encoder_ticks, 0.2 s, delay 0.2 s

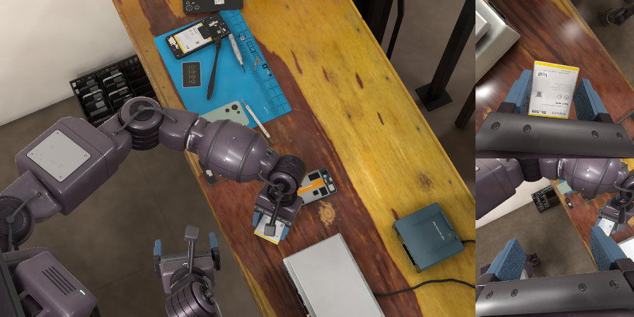R joints 120 66 -51 135 87 -55 -146, 541 22 1118, 23 77 -60, 96 -29 -2, 94. L joints 102 47 -63 76 -78 90 -92, 755 76 818, -33 -25 -91, -61 79 0, 62. Torso joints 90. Camera 490 -422 2600, 14 36 -92, 91 -42 -3
3411,2801,1468,3589,3037,1418,382,94,3204,2582,1330,2915,1156,3071,997,62,90

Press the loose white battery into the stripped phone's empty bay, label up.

3412,2801,1468,3589,3038,1418,382,94,3190,2626,1340,2937,1131,2917,1339,52,90
